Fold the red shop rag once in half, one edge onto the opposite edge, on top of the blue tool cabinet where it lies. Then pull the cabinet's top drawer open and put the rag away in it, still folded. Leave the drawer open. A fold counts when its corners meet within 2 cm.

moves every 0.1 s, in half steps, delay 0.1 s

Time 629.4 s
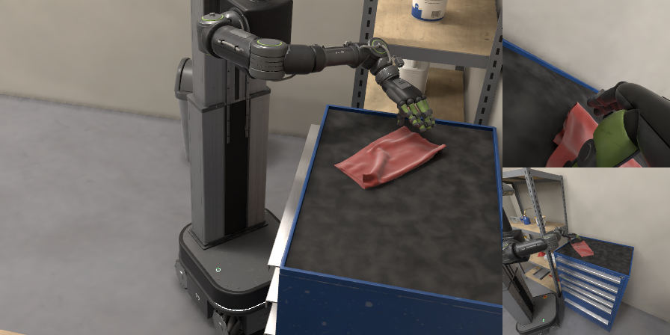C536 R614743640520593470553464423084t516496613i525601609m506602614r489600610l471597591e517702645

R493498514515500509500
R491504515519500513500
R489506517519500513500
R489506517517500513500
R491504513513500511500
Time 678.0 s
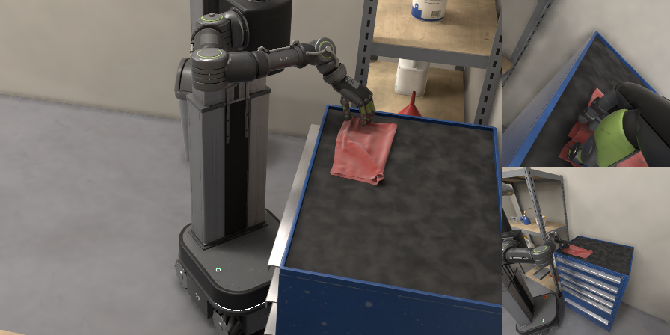C536 R580751658505600498594495467026t516528614i525568613m507571614r489571612l472576598e482705634

R508504499t500505500i500498500m500495500r500494500
R508504499t501505500i500497500m500495500r500493500l500502500
R510504499500500502500t501506500i500495499m500494500r500493500l500504499
R510504499502500504500t501506500m500494500r500493500
R510502497503500508500t500506500m500494500r500493499
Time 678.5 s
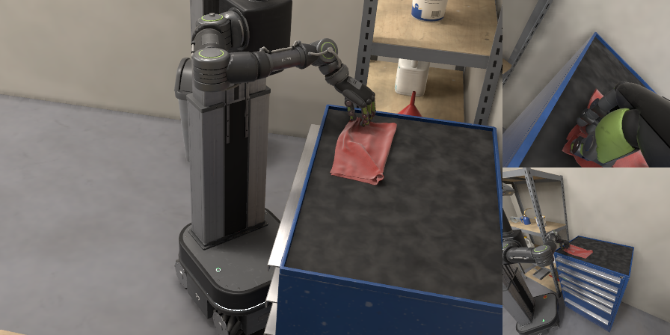C536 R582751658504600498594495467013t516535614i525563613m507564615r489562612l472579598e484705634

R510502497503500512500t500507500i500499500m500494500r500493499
R510502497503500514500t500506500m500494500r500494500
R508500499503500512500t500506499i500499500m500494500r500495500
R504500500503500510500t501508498i500497499m500494500r500495499
Ri500496499m500494500r500496499
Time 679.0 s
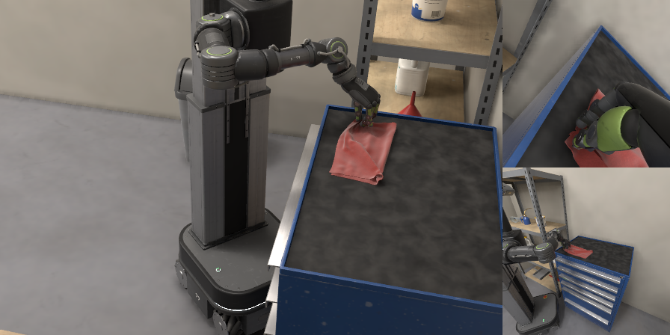C536 R584751657495600501594505467002t516541614i525562612m507556615r489554612l472577598e489703634

R500502502502500502500m500497499
Rt500503499
R500504502500500498500i500499500m499499498
Ri500498500
R500502502500500500500
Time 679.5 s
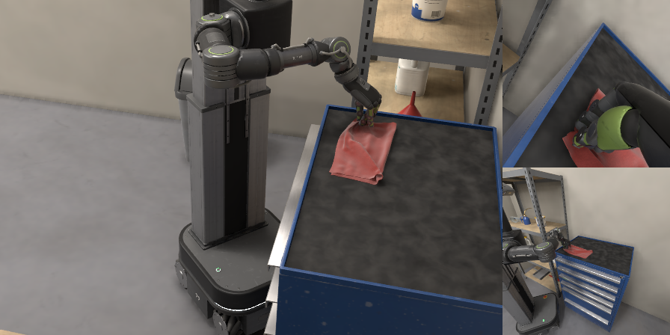C536 R584751657495600502594506467000t516542614i525558612m507555615r489551611l472578598e489703634

R498502502t500502499i500497499
hold
Rt500501500
Rt500499500i500498500
Ri500505501m500502500r500502501
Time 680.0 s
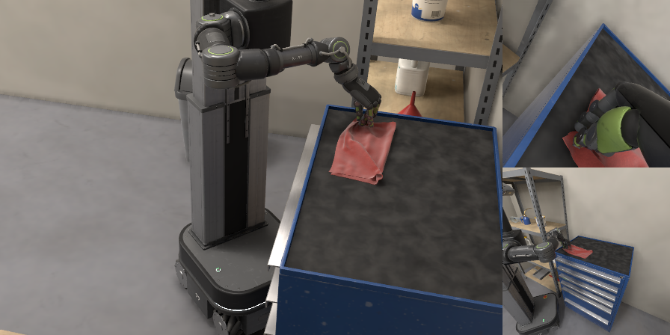C536 R583751657494600502594506467000t516541614i525555611m506555615r489551611l472579598e488703634

Rl501502499
Ri500503501
Ri500502501m500502500r500502501
Ri500502501m500502500
Ri500504501m500502500r500502501l500502500
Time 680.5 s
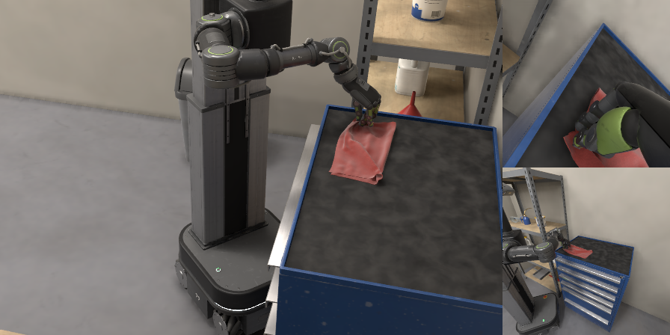C536 R583751657494600502594506467000t516541613i524557611m506557614r489553612l474578598e488703634

Ri500504501m500502500r500502501
Rm500502500r500502501
Ri500503501m500502500r500502501l500503499
Ri500504501m500502500r500502501l499504499
Rm500502500r500502501l499504499
